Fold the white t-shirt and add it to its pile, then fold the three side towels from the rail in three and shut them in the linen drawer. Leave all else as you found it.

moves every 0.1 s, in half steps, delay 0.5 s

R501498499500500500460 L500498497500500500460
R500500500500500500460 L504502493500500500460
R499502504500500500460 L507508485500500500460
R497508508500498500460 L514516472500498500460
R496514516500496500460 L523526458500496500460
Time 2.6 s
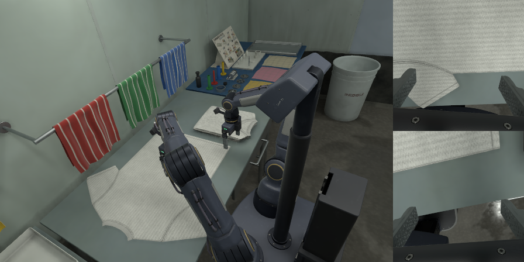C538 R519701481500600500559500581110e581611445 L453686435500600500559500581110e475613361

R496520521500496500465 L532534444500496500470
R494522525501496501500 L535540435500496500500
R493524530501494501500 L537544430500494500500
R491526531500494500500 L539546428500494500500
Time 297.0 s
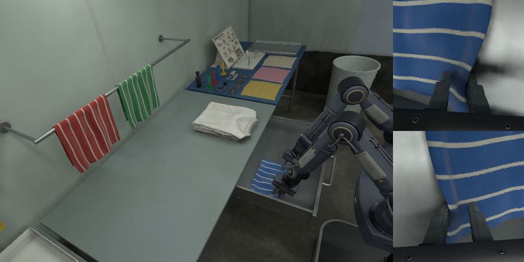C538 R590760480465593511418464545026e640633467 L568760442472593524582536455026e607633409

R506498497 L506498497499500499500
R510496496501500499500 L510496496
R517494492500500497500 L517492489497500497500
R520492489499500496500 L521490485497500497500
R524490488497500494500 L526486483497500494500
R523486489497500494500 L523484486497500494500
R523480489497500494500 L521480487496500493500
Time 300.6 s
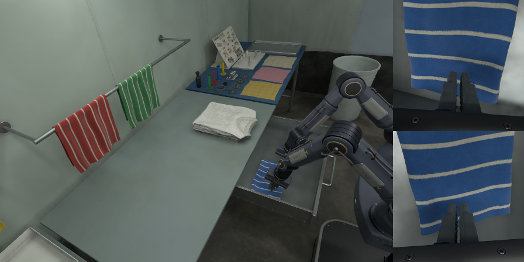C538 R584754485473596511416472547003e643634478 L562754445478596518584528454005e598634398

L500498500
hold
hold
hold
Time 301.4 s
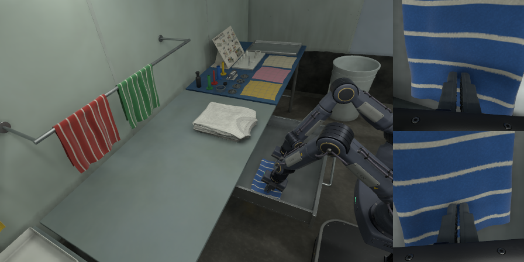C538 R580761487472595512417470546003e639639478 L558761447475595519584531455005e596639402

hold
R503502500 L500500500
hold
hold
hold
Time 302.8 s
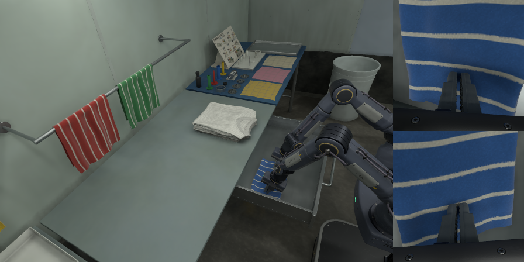C538 R579763487472595511417470546003e638640478 L558763448475595519584531455005e596640403

L501502499
hold
R503500500
L501500499
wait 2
R500500500
R497500503 L499500501
R493500504 L493500504
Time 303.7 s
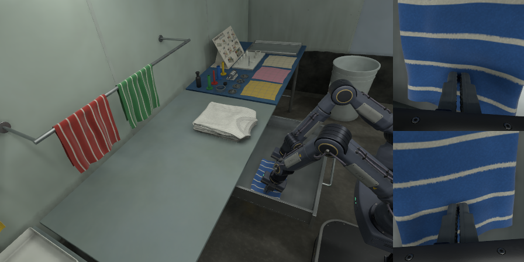C538 R579763487472595511417470546003e637641478 L558763448475595519584531455005e595641403

R486498508 L484500510
R480498511 L480498511
R476496512 L479496513
R476494512 L476494512
R477494514 L477494514
R477496514 L476496512
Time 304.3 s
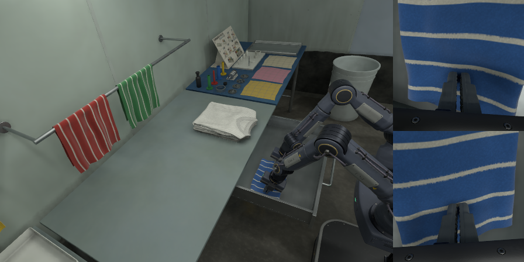C538 R578763488472595512417470546003e637641479 L557763448475595519584531455005e595641403

R477498514 L477498514
R476500512 L474500514
R476502512 L476500512
R476502512 L477500514
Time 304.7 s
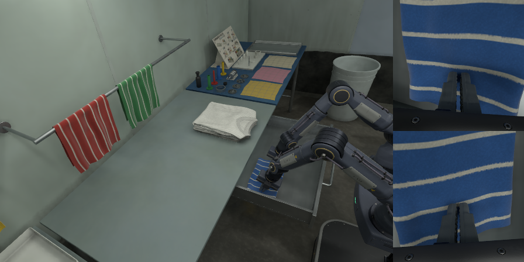C538 R574763490472595512417470546003e637644482 L553763451475595519584531455005e592643401

R480500511 L482500510
R487500507 L487500507
L496500504501500501497
R500498500
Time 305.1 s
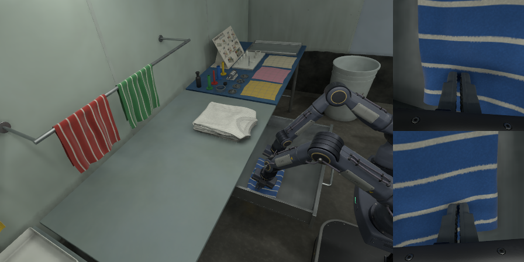C538 R568762493472595511417470546003e636647485 L547763454475595519584531455005e589647400

hold
L501498499500500500509
hold
hold
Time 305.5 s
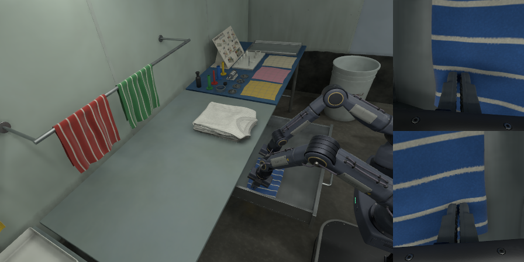C538 R564763495472595511417470546003e635650486 L543763456475595519584531455005e587650400

hold
hold
hold
hold
R501496499 L503496500
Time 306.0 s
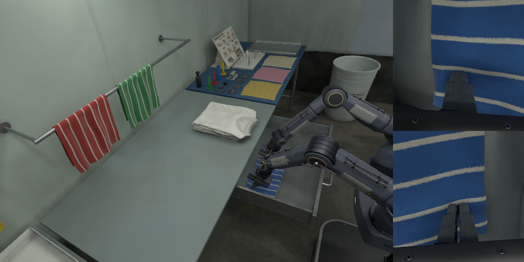C538 R564763496472595511417470546003e635650487 L542763456475595519584531455000e587650400

R501486499e499490501 L503486500e499490501
R501470499e499476501 L503470500e499476501
R500456500e500462503 L500456500e499464499
R501446499e501454501 L501446499e500456497
R503446500e501454501 L501446499e500454497
R503452500e499458501 L501452499e499458499
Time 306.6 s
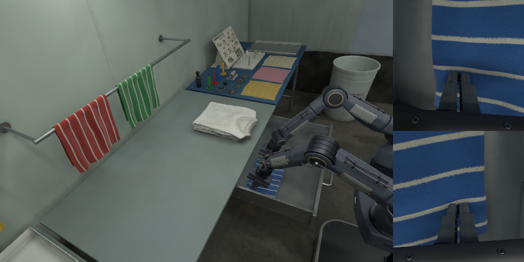C538 R564763496472595512417470546003e635650487 L542763456475595519584531455004e588650400

R503454500e499460501 L501454499e497460500
R501456499e499460501 L501454499e497460500
R501456499e499460501 L503456500e499460501
R501456499e499462501 L500456500e499462501
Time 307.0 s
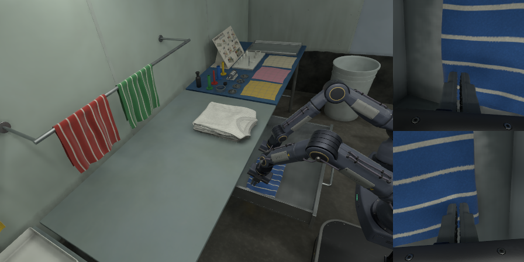C538 R564755496472595512417469546003e635643487 L542755456475595519584531455004e588642400

R500458500e499462501 L500458500e499464501
R501458499e499462501 L501456499e497462500
R501458499e499460501 L503456500e497462500
R503460500e497462503 L501460499e497464503
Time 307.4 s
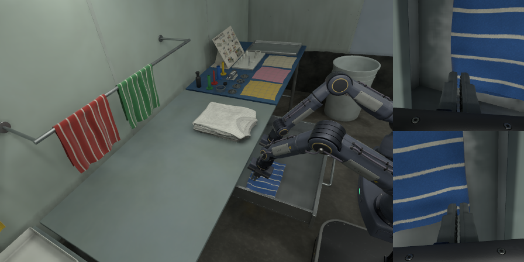C538 R564745496472595512417470546003e636633487 L543745456475595519584531455004e588633400

R503472500e494472503 L501472499e496472507
R503484500e496486501
R501496499
hold
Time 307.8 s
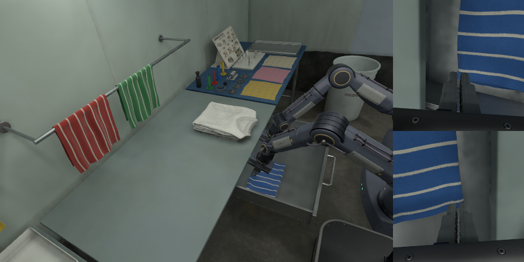C538 R564737496472595511417470546003e636624486 L542737456475595519584531455004e588624400

hold
hold
R501492501499498504540 L501490501504502501540
R499484504500498508540 L499484501506504503540
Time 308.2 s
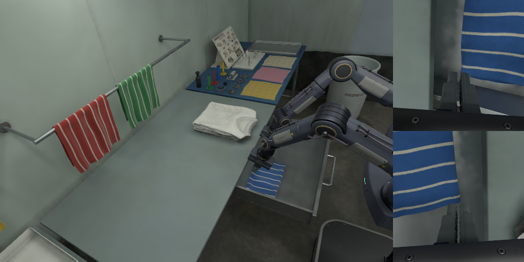C538 R564731496472595511417470547003e635618487 L542730456475595519584531455004e587617400

R496474507498496513540 L497474503513504504540
R493464507496494518540 L494464506518506507540
R491456514494492525540 L493454507524508507540
R489452517494490528540 L491448508527510510540
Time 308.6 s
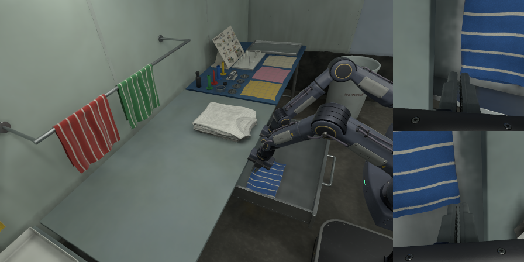C538 R564731496472595511417470546003e635618486 L542731456475595519584531455004e588618400

R487450515495490530540 L490448507528510512527
R486450514498490530527 L491452508528512512500
R487454513501492530500 L491456508527512513500
R489458511501492530500 L491458508525510517500
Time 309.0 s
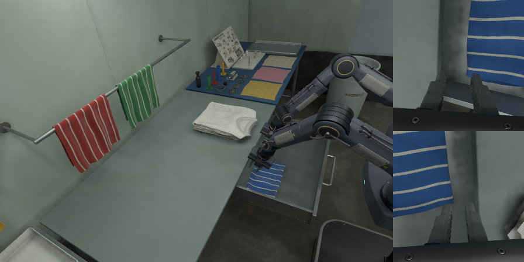C538 R562726497463593509418463545025e639615489 L541726457473592528581537455039e587614396

R490462510504490530500 L494462508525510520500
R491466508505490531500 L496466507522510520500
R491466508507492530500 L493468504521508521500
R491466508507492530500 L494466506522508523500
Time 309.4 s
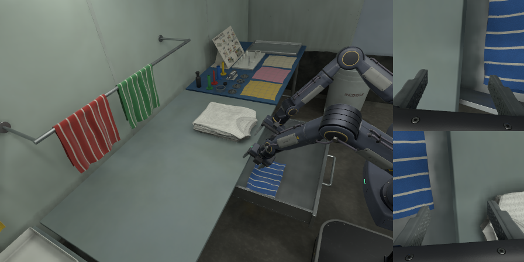C538 R560716500444583503425448540080e647610497 L539716459469583547574552458080e586610385

R490466510508492531500 L499466507522508523500
R493470510510494530500 L497468506521508521500
R491468508511496528500 L494468508520504523500
R490468507511498528500 L493468507518500524500
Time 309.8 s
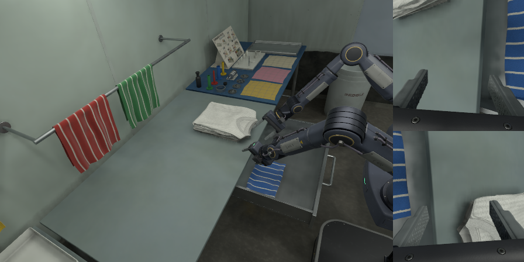C538 R557709502430571501433434535080e651608500 L538709461464570561565566462080e586608381

R487468510514502528500 L494468508515498527500
R489466511515506527500 L493466507514496528500
R489464511518508527500 L491466508515494530500
R490466513518508527500 L491466508515492530500
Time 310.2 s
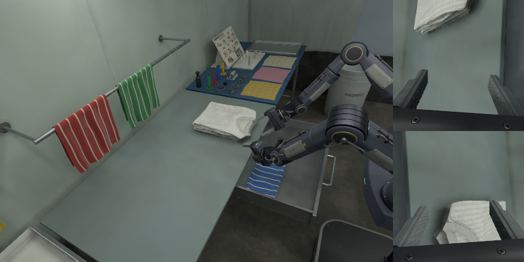C538 R555702505415552500450418527080e651608500 L536702462457552574550582471080e587607381

R491468514517506526500 L494468508514492528500
R491466511515506527500 L496466507514492528500
R493468510515508527500 L496470507514490528500
R491470508515510527500 L494470506514488526500
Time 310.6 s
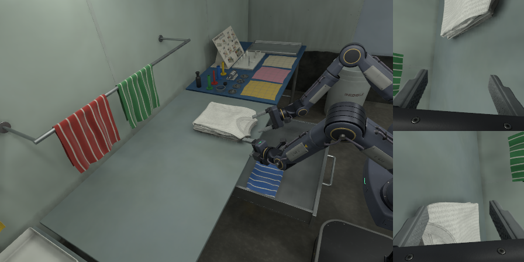C538 R552695507406534505467407519080e649609498 L534695464449534579534592482080e588607385

R491474508514514526500 L496474507515486524500
R493476507511516526500 L496476504517484523500
R494478506510516524500 L497480506515482521500
R494478506510518524500 L497478506515482521500
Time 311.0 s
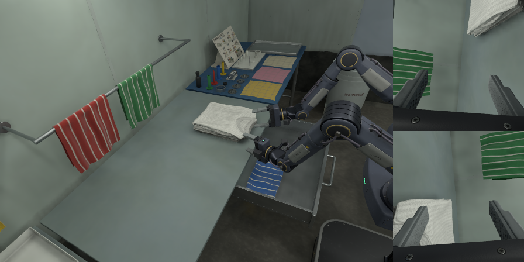C538 R550689510402515513486401508080e645611496 L533689466439515578514599493080e588610390

R493478507510518524500 L497478506515480521500
R494480506508518526500 L496480501517480520500
R494480506508518526500 L497482503517480520500
R496480504510518524500 L497482503517480520500
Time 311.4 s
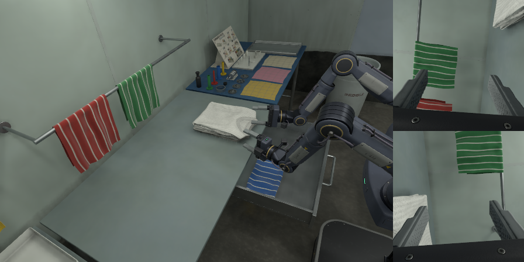C538 R548683512403495522505400499080e641616495 L531683467431495572497600503080e587615396

R497482503510518521500 L500484503515482519500
R500484503507516518500 L500486503513484516500
R500488503506510514500 L501490501508490511500
R501492501504506510500 L503492500506494509500
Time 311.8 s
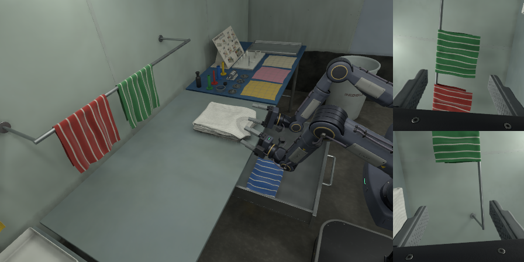C538 R546680513407479532519402492080e636623493 L530680468425479562483598511080e587621402

L501494499504496504500
hold
hold
hold
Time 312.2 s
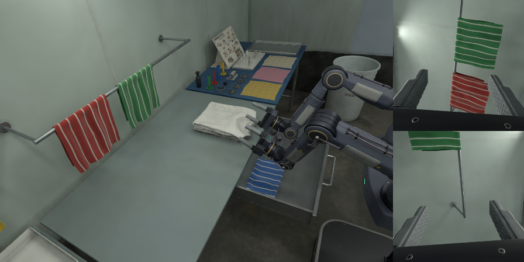C538 R545676514418462542534408482080e632630491 L529676469421462548467592519080e587628408

B501502500
B505508499
B511518498
B517528497
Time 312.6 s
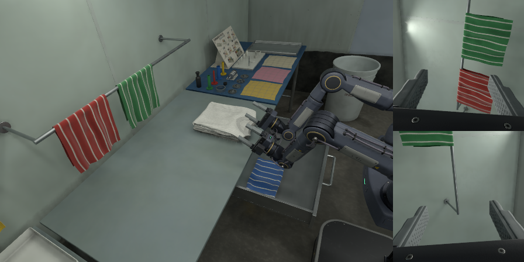C538 R545675515420457543537410479080e631632490 L529676469421457544463590521080e587631409

B522537496
B527544495
B531550495
B533555494
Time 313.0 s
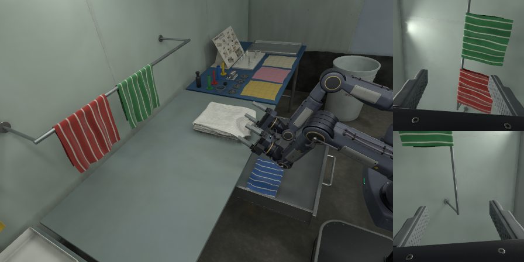C538 R545675514421457543537410479080e630632490 L529675469421457544463590521080e585631409

B535559494
B537560494
B537560494
B536559493
